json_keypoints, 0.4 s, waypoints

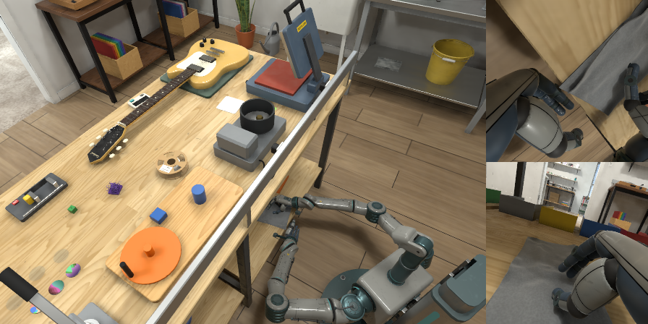R 712 125 243, 19 57 -80, 85 31 42, 24, tips 15 28 122, 24 67 123, 6 68 123, -9 31 78, -18 32 70. L 581 78 234, 59 -81 5, -15 -6 99, 30, tips 15 -25 122, 21 -70 123, 4 -70 123, -13 -70 120, -27 -71 107. Camera -66 728 1782, 58 -32 -75, -53 -85 -4
{"right": {"points": [689.8, 56.6, 338.3, 693.5, 118.5, 233.2, 731.2, 132.2, 251.9], "thumb": [15.3, 28.3, 121.8], "index": [23.6, 67.4, 123.0], "middle": [6.4, 67.7, 123.1], "ring": [-8.6, 31.2, 78.1], "little": [-18.5, 31.9, 70.2]}, "left": {"points": [509.9, 174.9, 228.8, 576.7, 76.6, 258.8, 584.4, 79.5, 209.5], "thumb": [15.1, -25.3, 122.2], "index": [21.1, -70.2, 123.0], "middle": [3.5, -70.3, 122.7], "ring": [-12.6, -70.4, 119.6], "little": [-27.0, -71.5, 107.3]}}

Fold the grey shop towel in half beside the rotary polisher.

{"right": {"points": [685.4, 52.6, 336.3, 688.4, 114.3, 230.8, 727.7, 128.4, 250.2], "thumb": [14.8, 27.2, 122.1], "index": [23.6, 67.5, 123.0], "middle": [6.4, 67.9, 123.2], "ring": [-8.6, 31.2, 77.5], "little": [-18.2, 32.0, 70.5]}, "left": {"points": [510.3, 172.9, 223.4, 577.0, 74.6, 253.4, 584.7, 77.5, 204.2], "thumb": [15.0, -25.4, 122.2], "index": [21.4, -69.6, 123.2], "middle": [3.5, -70.6, 122.7], "ring": [-12.6, -70.1, 119.7], "little": [-26.9, -71.5, 107.3]}}
